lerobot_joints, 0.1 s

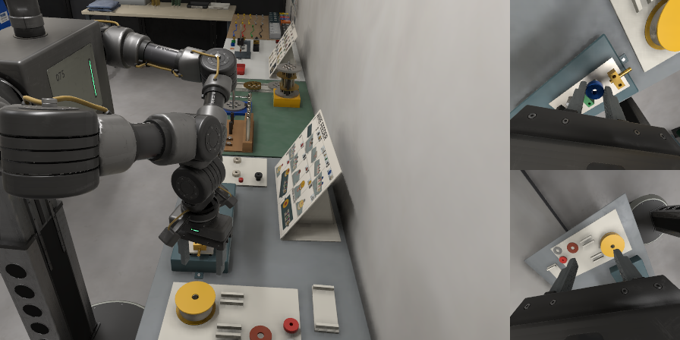R joints 111 41 -119 113 -70 9 -96, 485 -301 1113, 0 0 -100, -97 24 0, 66. L joints 86 -6 -113 89 -67 -3 139, 442 -26 962, 0 0 -100, -72 -69 0, 32. Torso joints 889. Camera 613 -855 1705, -5 84 -54, 100 8 4
{"right_j1.pos": 111.4, "right_j2.pos": 40.7, "right_j3.pos": -119.4, "right_j4.pos": 113.3, "right_j5.pos": -70.0, "right_j6.pos": 9.0, "right_j7.pos": -95.8, "right_grip.pos": 60, "left_j1.pos": 86.2, "left_j2.pos": -6.2, "left_j3.pos": -112.7, "left_j4.pos": 89.1, "left_j5.pos": -67.5, "left_j6.pos": -3.4, "left_j7.pos": 139.1, "left_grip.pos": 29, "t1.pos": 889.4}

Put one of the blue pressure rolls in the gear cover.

{"right_j1.pos": 111.4, "right_j2.pos": 40.7, "right_j3.pos": -119.4, "right_j4.pos": 113.3, "right_j5.pos": -70.0, "right_j6.pos": 9.0, "right_j7.pos": -95.8, "right_grip.pos": 60, "left_j1.pos": 86.3, "left_j2.pos": -6.2, "left_j3.pos": -112.9, "left_j4.pos": 89.1, "left_j5.pos": -67.2, "left_j6.pos": -3.2, "left_j7.pos": 137.4, "left_grip.pos": 24, "t1.pos": 889.4}
